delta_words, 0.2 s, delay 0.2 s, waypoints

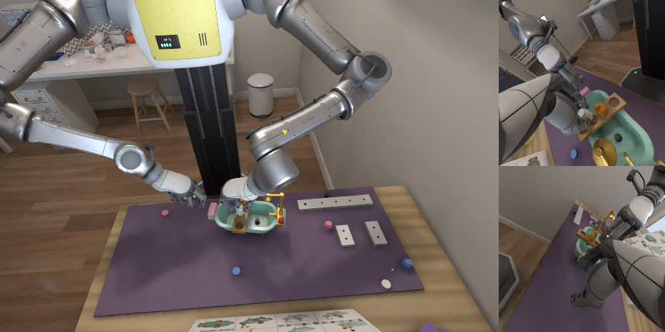R -229 660 488, 0 100 1, 99 0 -14, 57, tips 13 14 134, 26 87 136, 7 87 135, -11 44 71. L -61 628 439, -2 100 0, 96 2 -28, 16, tips 16 -33 134, 26 -65 136, 6 -66 135, -11 -47 61. Base. Camera 780, -4 72 69, 100 5 0

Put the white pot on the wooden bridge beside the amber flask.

R right 1 up 1 tipaway 0 open 1t500500500i500500500r500500499 L down 12 tipaway 0 close 14t500492498i500504498m500505499r500500500 B500500500
